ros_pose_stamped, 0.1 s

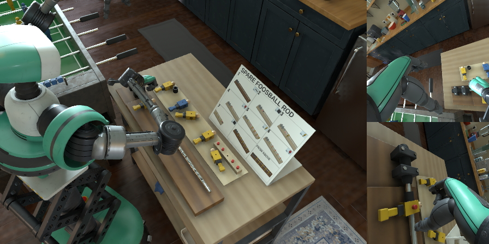R 514 -49 872, 13 -27 -95, 90 44 0, 60, tips 15 -3 125, 15 100 125, 6 43 74, -10 40 66, -21 39 60. L 509 65 1270, 0 0 -100, -100 0 0, 96, tips 15 12 123, 21 -106 124, 4 -106 125, -13 -107 122, -28 -104 102. Base. Camera -204 -790 1890, 51 39 -77, 60 -80 0
right_pose: {position: {x: 0.5144, y: -0.0494, z: 0.8722}, orientation: {x: 0.524, y: 0.838, z: -0.081, w: 0.128}}
right_gripper: {position: 0.0596}
right_thumb: {thumb_x: 0.0151, thumb_y: -0.0029, thumb_z: 0.1247}
right_index: {index_x: 0.0152, index_y: 0.0999, index_z: 0.1254}
right_middle: {middle_x: 0.0061, middle_y: 0.0435, middle_z: 0.0741}
right_ring: {ring_x: -0.0095, ring_y: 0.0399, ring_z: 0.0661}
right_little: {little_x: -0.0212, little_y: 0.0392, little_z: 0.0597}
left_pose: {position: {x: 0.5088, y: 0.0646, z: 1.2698}, orientation: {x: -0.708, y: 0.706, z: -0.002, w: 0.000}}
left_gripper: {position: 0.0960}
left_thumb: {thumb_x: 0.0151, thumb_y: 0.0120, thumb_z: 0.1231}
left_index: {index_x: 0.0211, index_y: -0.1057, index_z: 0.1242}
left_middle: {middle_x: 0.0040, middle_y: -0.1062, middle_z: 0.1253}
left_ring: {ring_x: -0.0125, ring_y: -0.1069, ring_z: 0.1215}
left_little: {little_x: -0.0281, little_y: -0.1044, little_z: 0.1022}
base: {forward: 0.0000, left: 0.0000, turn_left: 0.000}

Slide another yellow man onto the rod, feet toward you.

right_pose: {position: {x: 0.5534, y: -0.0425, z: 0.8717}, orientation: {x: 0.410, y: 0.901, z: -0.061, w: 0.130}}
right_gripper: {position: 0.0452}
right_thumb: {thumb_x: 0.0151, thumb_y: 0.0071, thumb_z: 0.1247}
right_index: {index_x: 0.0153, index_y: 0.0879, index_z: 0.1254}
right_middle: {middle_x: 0.0063, middle_y: 0.0435, middle_z: 0.0741}
right_ring: {ring_x: -0.0096, ring_y: 0.0399, ring_z: 0.0662}
right_little: {little_x: -0.0211, little_y: 0.0393, little_z: 0.0598}
left_pose: {position: {x: 0.5091, y: 0.0646, z: 1.2695}, orientation: {x: -0.708, y: 0.706, z: -0.003, w: 0.001}}
